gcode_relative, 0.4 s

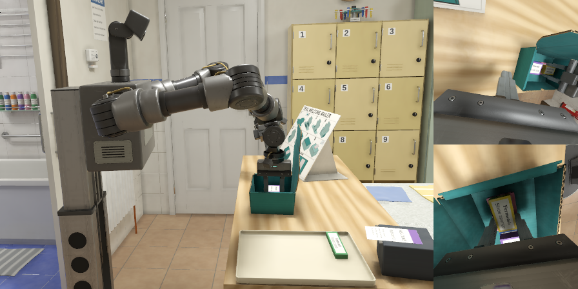R 557 -130 38, 0 0 -100, -98 20 0, 38. L 587 109 118, 13 -40 -91, -19 -91 38, 0. Base. Camera 318 -1365 472, 4 98 -20, 100 -5 -3

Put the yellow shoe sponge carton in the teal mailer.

T1 G91 G1 X0.6 Y-0.1 Z-1.1 A0.0 B0.0 C0.0 S51.8
